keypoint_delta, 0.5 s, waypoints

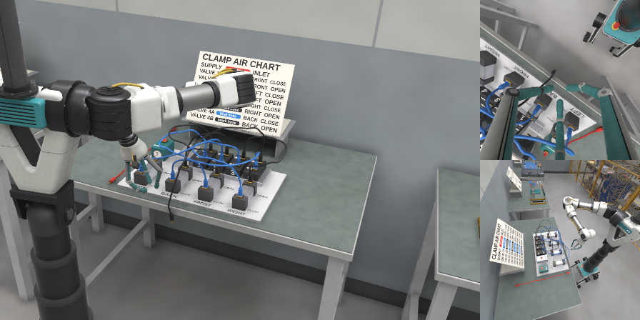R -260 857 1349, 23 94 26, -95 15 29, 29, tips 0 -21 200, 18 11 200, -18 10 200. Base. Camera 1803, 2 48 87, 100 -5 0

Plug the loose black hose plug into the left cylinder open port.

R540567499513489520503496514t500500500i500500500m500500500
